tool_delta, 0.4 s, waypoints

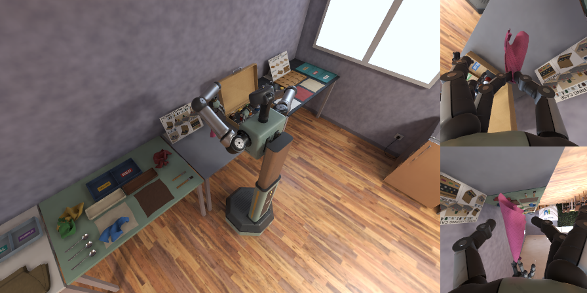R 146 1351 1488, -74 51 -44, 51 0 -86, 63, tips 0 -42 145, 23 103 129, 0 40 147, -23 102 130. L -53 1152 1373, 6 99 11, -99 4 13, 0, tips 0 7 145, 23 -78 145, 0 -4 147, -23 -77 145. Base. Camera 1618, -1 76 65, 100 1 0

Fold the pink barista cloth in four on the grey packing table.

R500504503507499504496t500502500i500500501m500497500r500501499 L493505499498501474500t500479489i500500500m500533479r500499500 B500500500
